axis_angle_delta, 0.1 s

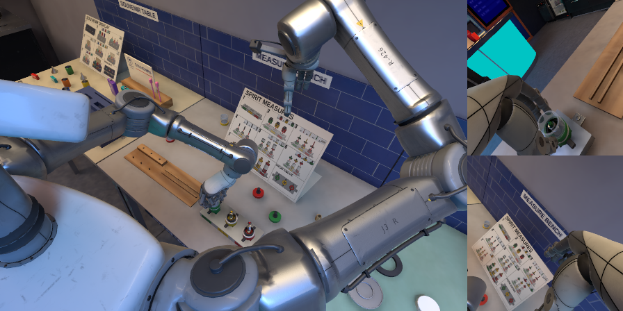R 600 -208 500, 0 0 -100, 100 0 0, 104, tips 9 -10 133, 25 112 135, 7 113 135, -11 113 131. L 503 -22 83, 0 0 -100, 74 -68 0, 34, tips 14 -25 134, 25 -78 136, 5 -73 135, -11 -46 60. Base. Camera -2 -281 892, 65 24 -72, 36 -93 1

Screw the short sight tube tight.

right position: 0.1 0.1 0.0; rotation: -0.84 0.53 -0.04 0.1; thumb: 0.0 0.0 0.0
left position: 0.2 0.2 -0.1; rotation: 0.12 -0.41 -0.90 0.5; gripper: 3.5; thumb: 0.0 0.1 0.0; index: 0.0 0.0 0.0; middle: 0.0 0.0 0.0; ring: 0.0 0.1 0.1
base: 0.0 0.0 0.0
